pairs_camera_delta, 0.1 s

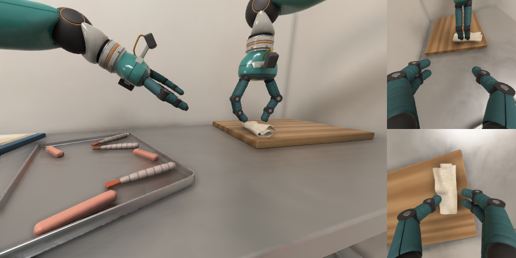R 154 -34 387, 0 98 21, -100 0 0, 38, tips 0 -28 145, 12 27 147, -12 27 147. L -37 -74 379, 79 45 42, 21 44 -87, 80, tips 0 49 146, 12 -48 146, -12 -48 147. Base. Head -18 12. Camera 958, 0 -98 -21

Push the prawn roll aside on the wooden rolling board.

R: position x=+0 y=+5 z=+0 grip=+1 thumb thumb_x=+0 thumb_y=+0 thumb_z=+0 index index_x=+0 index_y=+0 index_z=+0 middle middle_x=+0 middle_y=+0 middle_z=+0 | L: position x=+0 y=+0 z=+0 grip=-1 thumb thumb_x=+0 thumb_y=+0 thumb_z=+0 index index_x=+0 index_y=+0 index_z=+0 middle middle_x=+0 middle_y=+0 middle_z=+0 | base forward=+0 left=+0 turn_left=+0.0
